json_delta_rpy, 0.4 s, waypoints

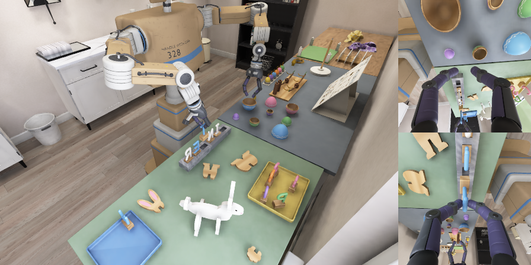R 380 -190 936, 1 34 -94, -100 1 -1, 6, tips 0 -10 146, 0 12 147. L 413 195 926, 8 -26 -96, 100 0 8, 23, tips 0 20 146, 0 -20 147. Base. Camera 846 -764 1547, -49 57 -66, 77 63 -2

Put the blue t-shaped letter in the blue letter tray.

{"right": {"position": {"x": 9.8, "y": -55.7, "z": 39.5}, "rotation": {"roll": 0.1, "pitch": 0.4, "yaw": -12.3}, "grip": 0.00, "thumb": {"thumb_x": 0.0, "thumb_y": 6.6, "thumb_z": -2.7}, "index": {"index_x": 0.0, "index_y": -9.8, "index_z": -3.9}}, "left": {"position": {"x": 13.6, "y": -26.8, "z": -10.0}, "rotation": {"roll": -5.1, "pitch": 4.4, "yaw": -0.9}, "thumb": {"thumb_x": 0.0, "thumb_y": -0.4, "thumb_z": 0.6}, "index": {"index_x": 0.0, "index_y": 0.2, "index_z": 0.3}}}
